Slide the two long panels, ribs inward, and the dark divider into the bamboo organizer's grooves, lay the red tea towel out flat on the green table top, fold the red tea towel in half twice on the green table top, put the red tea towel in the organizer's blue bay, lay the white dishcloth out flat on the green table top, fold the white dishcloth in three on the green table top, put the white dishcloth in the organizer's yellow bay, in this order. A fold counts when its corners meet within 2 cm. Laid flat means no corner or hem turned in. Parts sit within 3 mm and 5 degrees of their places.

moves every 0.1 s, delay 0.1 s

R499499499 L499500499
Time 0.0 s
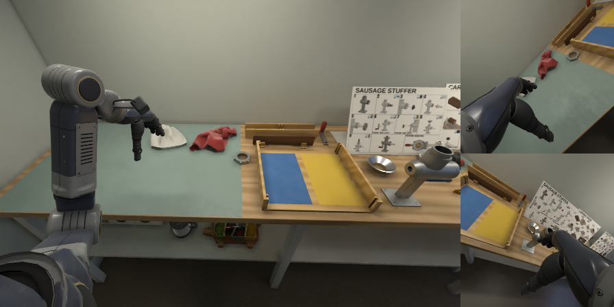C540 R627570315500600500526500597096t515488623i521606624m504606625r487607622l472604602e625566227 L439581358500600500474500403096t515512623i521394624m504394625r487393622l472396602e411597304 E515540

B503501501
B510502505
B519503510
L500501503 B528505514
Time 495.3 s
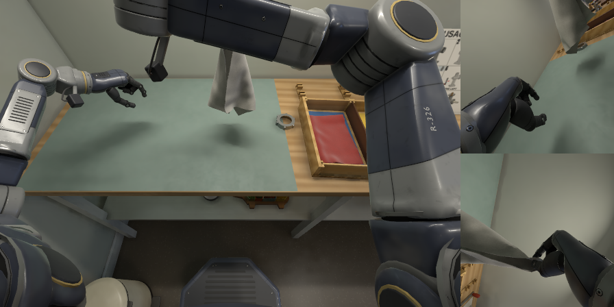C555 R494539365573543553443497582000t514540624i516553625m507545563r489543556l478542551e547529312 L420602377529593524429538440021t514478624i515428625m506457574r490460566l478461560e385582277 E500555

hold
hold
hold
hold
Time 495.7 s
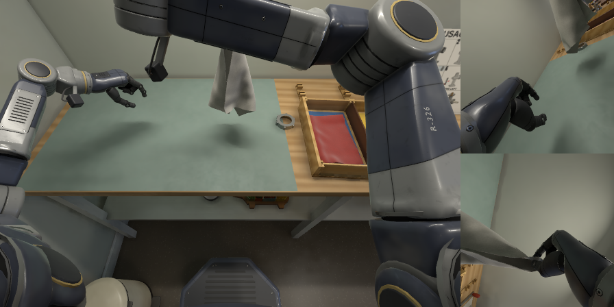C555 R494539365573543553443497582000t514540624i516553625m507545563r489543556l478542551e547529312 L420602377529593524429538440021t514478624i515428625m506457574r490460566l478461560e385582277 E500555

hold
hold
hold
hold
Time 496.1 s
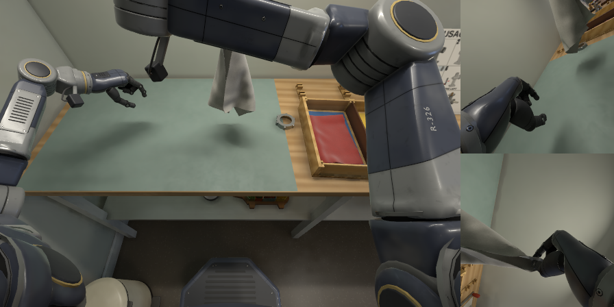C555 R494539365573543553443497582000t514540624i516553625m507545563r489543556l478542551e547529312 L420602377529593524429538440021t514478624i515428625m506457574r490460566l478461560e385582277 E500555

hold
hold
hold
hold
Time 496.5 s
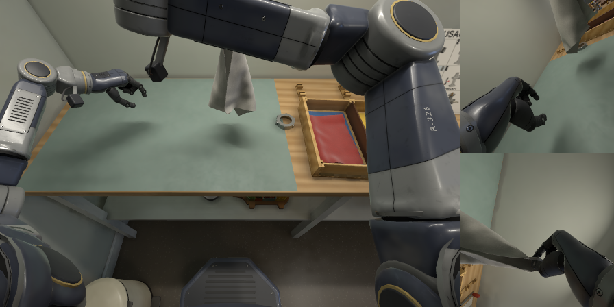C555 R494539365573543553443497582000t514540624i516553625m507545563r489543556l478542551e547529312 L420602377529593524429538440021t514478624i515428625m506457574r490460566l478461560e385582277 E500555

hold
hold
hold
hold
hold
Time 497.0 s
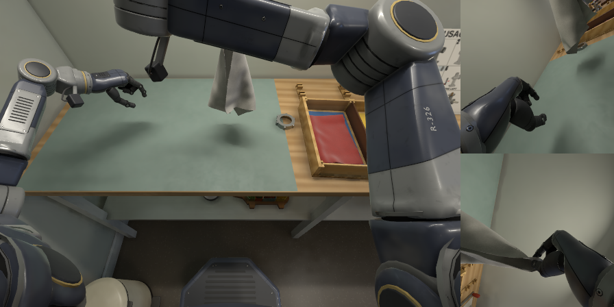C555 R494539365573543553443497582000t514540624i516553625m507545563r489543556l478542551e547529312 L420602377529593524429538440021t514478624i515428625m506457574r490460566l478461560e385582277 E500555

hold
hold
hold
hold
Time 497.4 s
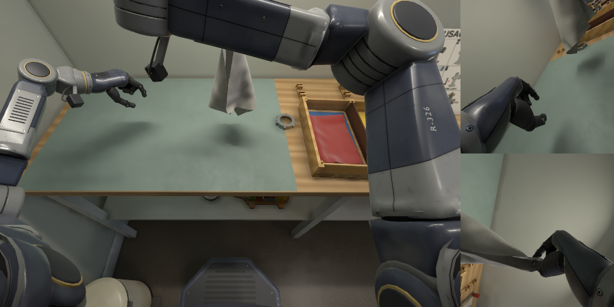C555 R494539365573543553443497582000t514540624i516553625m507545563r489543556l478542551e547529312 L420602377529593524429538440021t514478624i515428625m506457574r490460566l478461560e385582277 E500555

hold
hold
hold
hold
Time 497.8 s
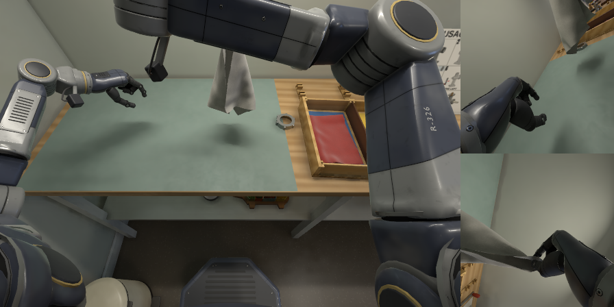C555 R494539365573543553443497582000t514540624i516553625m507545563r489543556l478542551e547529312 L420602377529593524429538440021t514478624i515428625m506457574r490460566l478461560e385582277 E500555

hold
hold
hold
hold
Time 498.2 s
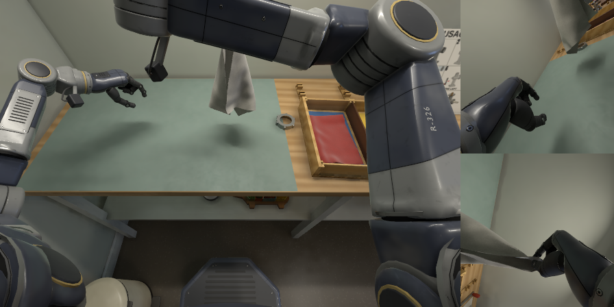C555 R494539365573543553443497582000t514540624i516553625m507545563r489543556l478542551e547529312 L420602377529593524429538440021t514478624i515428625m506457574r490460566l478461560e385582277 E500555

hold
hold
hold
hold
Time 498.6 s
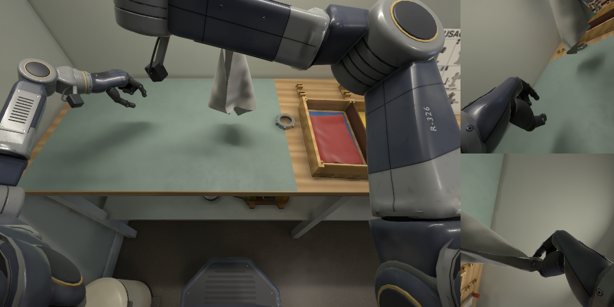C555 R494539365573543553443497582000t514540624i516553625m507545563r489543556l478542551e547529312 L420602377529593524429538440021t514478624i515428625m506457574r490460566l478461560e385582277 E500555

hold
hold
hold
hold
hold
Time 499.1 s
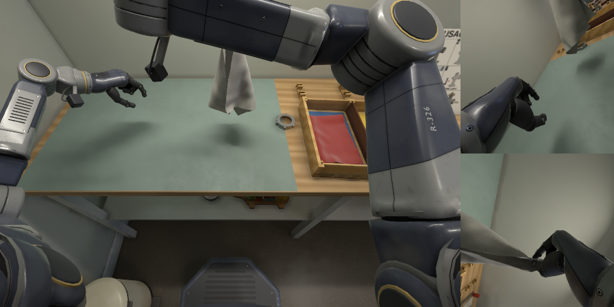C555 R494539365573543553443497582000t514540624i516553625m507545563r489543556l478542551e547529312 L420602377529593524429538440021t514478624i515428625m506457574r490460566l478461560e385582277 E500555

hold
hold
hold
hold
hold
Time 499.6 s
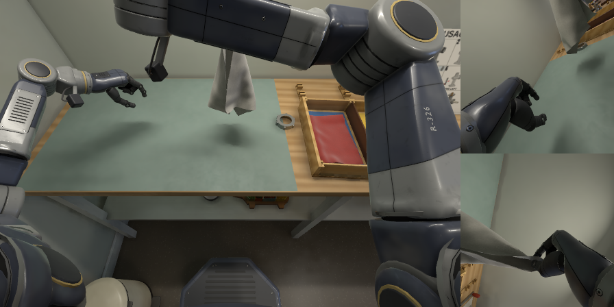C555 R494539365573543553443497582000t514540624i516553625m507545563r489543556l478542551e547529312 L420602377529593524429538440021t514478624i515428625m506457574r490460566l478461560e385582277 E500555

hold
hold
hold
hold
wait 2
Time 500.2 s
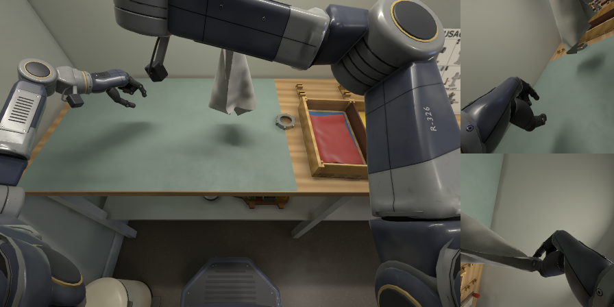C555 R494539365573543553443497582000t514540624i516553625m507545563r489543556l478542551e547529312 L420602377529593524429538440021t514478624i515428625m506457574r490460566l478461560e385582277 E500555

hold
hold
hold
hold
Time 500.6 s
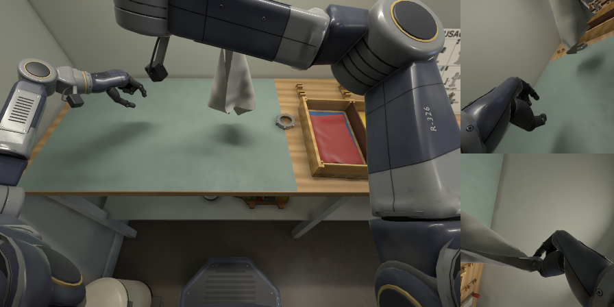C555 R494539365573543553443497582000t514540624i516553625m507545563r489543556l478542551e547529312 L420602377529593524429538440021t514478624i515428625m506457574r490460566l478461560e385582277 E500555

hold
hold
hold
hold
hold
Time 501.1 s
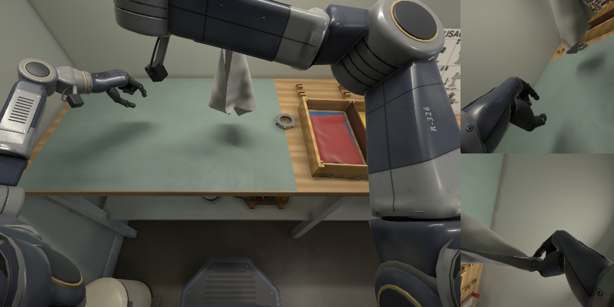C555 R494539365573543553443497582000t514540624i516553625m507545563r489543556l478542551e547529312 L420602377529593524429538440021t514478624i515428625m506457574r490460566l478461560e385582277 E500555

hold
hold
hold
hold
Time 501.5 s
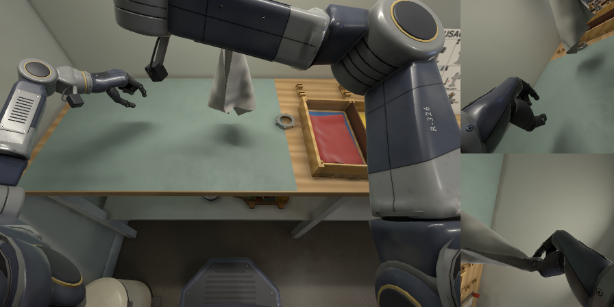C555 R494539365573543553443497582000t514540624i516553625m507545563r489543556l478542551e547529312 L420602377529593524429538440021t514478624i515428625m506457574r490460566l478461560e385582277 E500555

hold
hold
hold
hold
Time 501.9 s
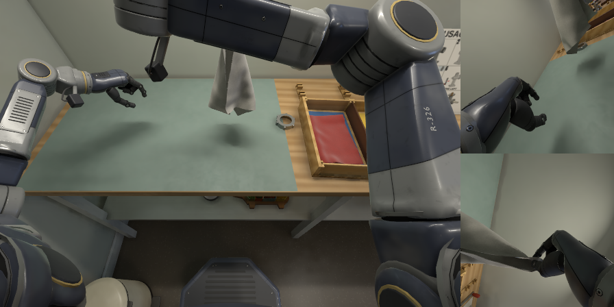C555 R494539365573543553443497582000t514540624i516553625m507545563r489543556l478542551e547529312 L420602377529593524429538440021t514478624i515428625m506457574r490460566l478461560e385582277 E500555

hold
hold
hold
hold
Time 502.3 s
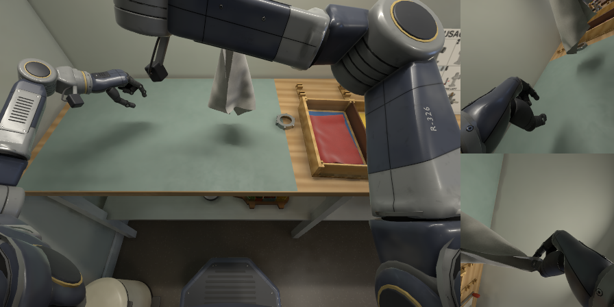C555 R494539365573543553443497582000t514540624i516553625m507545563r489543556l478542551e547529312 L420602377529593524429538440021t514478624i515428625m506457574r490460566l478461560e385582277 E500555

hold
hold
hold
hold
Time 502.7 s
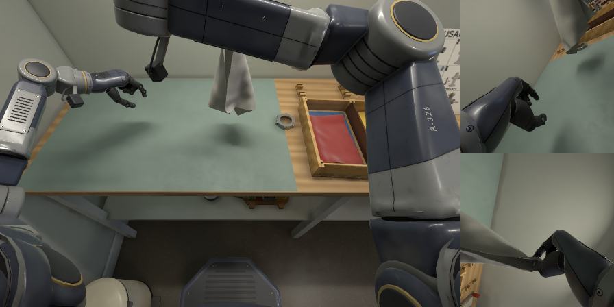C555 R494539365573543553443497582000t514540624i516553625m507545563r489543556l478542551e547529312 L420602377529593524429538440021t514478624i515428625m506457574r490460566l478461560e385582277 E500555

hold
hold
hold
hold
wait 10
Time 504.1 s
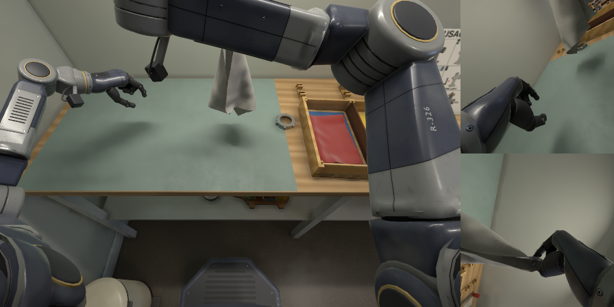C555 R494539365573543553443497582000t514540624i516553625m507545563r489543556l478542551e547529312 L420602377529593524429538440021t514478624i515428625m506457574r490460566l478461560e385582277 E500555

hold
hold
hold
hold
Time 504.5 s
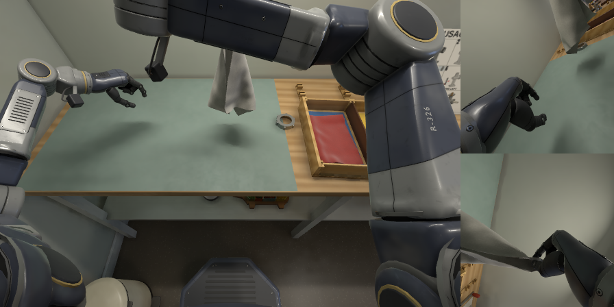C555 R494539365573543553443497582000t514540624i516553625m507545563r489543556l478542551e547529312 L420602377529593524429538440021t514478624i515428625m506457574r490460566l478461560e385582277 E500555

hold
hold
hold
hold
hold
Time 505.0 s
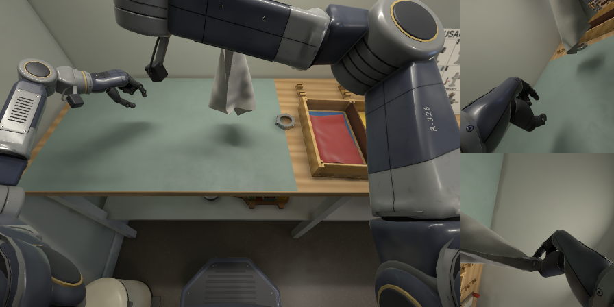C555 R494539365573543553443497582000t514540624i516553625m507545563r489543556l478542551e547529312 L420602377529593524429538440021t514478624i515428625m506457574r490460566l478461560e385582277 E500555

hold
hold
hold
hold
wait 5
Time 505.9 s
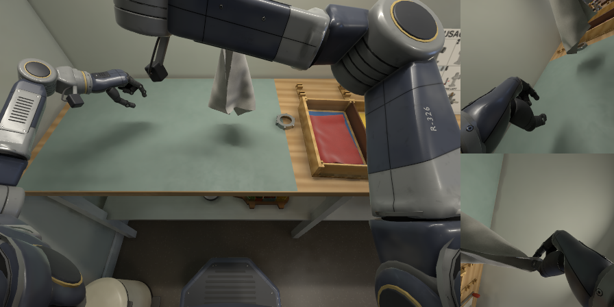C555 R494539365573543553443497582000t514540624i516553625m507545563r489543556l478542551e547529312 L420602377529593524429538440021t514478624i515428625m506457574r490460566l478461560e385582277 E500555

hold
hold
hold
hold
hold
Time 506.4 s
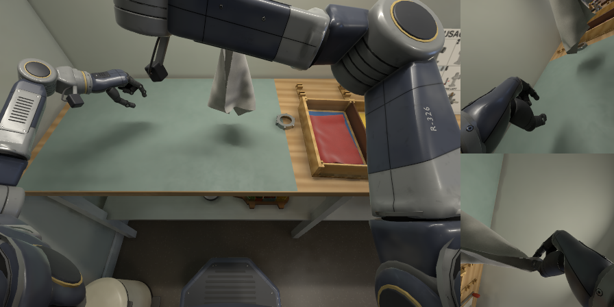C555 R494539365573543553443497582000t514540624i516553625m507545563r489543556l478542551e547529312 L420602377529593524429538440021t514478624i515428625m506457574r490460566l478461560e385582277 E500555

hold
hold
hold
hold
hold
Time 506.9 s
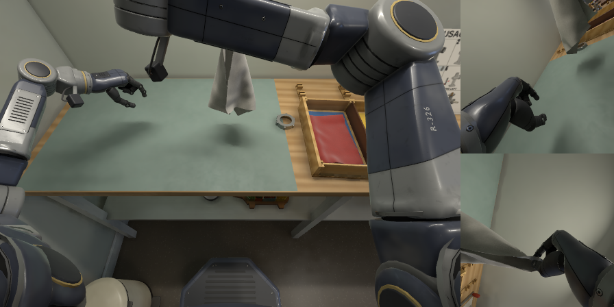C555 R494539365573543553443497582000t514540624i516553625m507545563r489543556l478542551e547529312 L420602377529593524429538440021t514478624i515428625m506457574r490460566l478461560e385582277 E500555

hold
hold
hold
hold
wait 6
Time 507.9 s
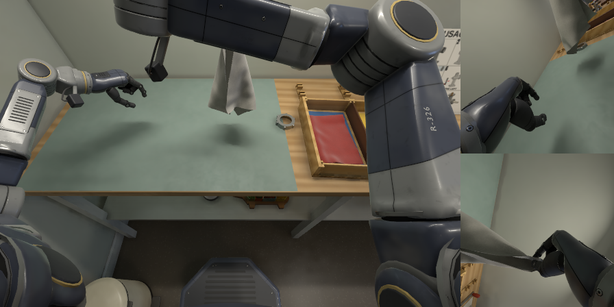C555 R494539365573543553443497582000t514540624i516553625m507545563r489543556l478542551e547529312 L420602377529593524429538440021t514478624i515428625m506457574r490460566l478461560e385582277 E500555

hold
hold
hold
hold
hold
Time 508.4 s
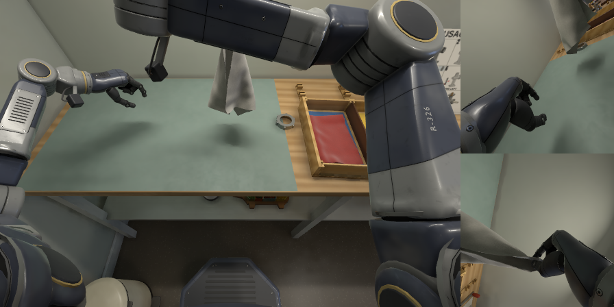C555 R494539365573543553443497582000t514540624i516553625m507545563r489543556l478542551e547529312 L420602377529593524429538440021t514478624i515428625m506457574r490460566l478461560e385582277 E500555

hold
hold
hold
hold
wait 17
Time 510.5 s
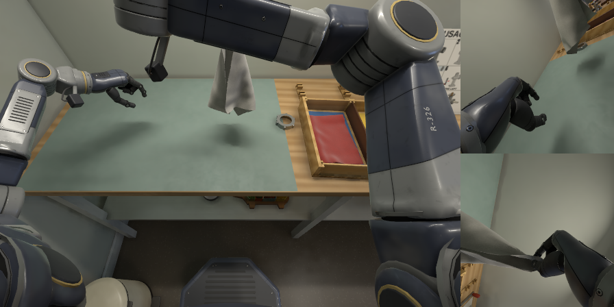C555 R494539365573543553443497582000t514540624i516553625m507545563r489543556l478542551e547529312 L420602377529593524429538440021t514478624i515428625m506457574r490460566l478461560e385582277 E500555

hold
hold
hold
hold
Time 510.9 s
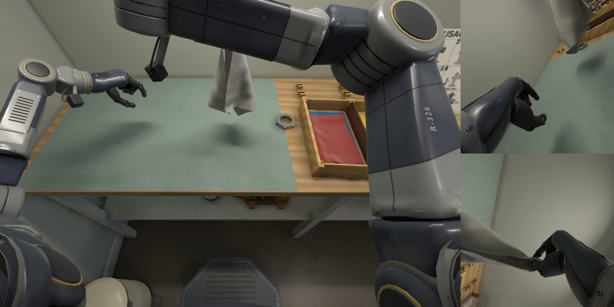C555 R494539365573543553443497582000t514540624i516553625m507545563r489543556l478542551e547529312 L420602377529593524429538440021t514478624i515428625m506457574r490460566l478461560e385582277 E500555

hold
hold
hold
hold
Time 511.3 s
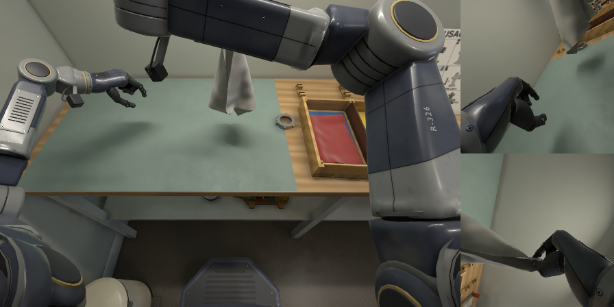C555 R494539365573543553443497582000t514540624i516553625m507545563r489543556l478542551e547529312 L420602377529593524429538440021t514478624i515428625m506457574r490460566l478461560e385582277 E500555

hold
hold
hold
hold
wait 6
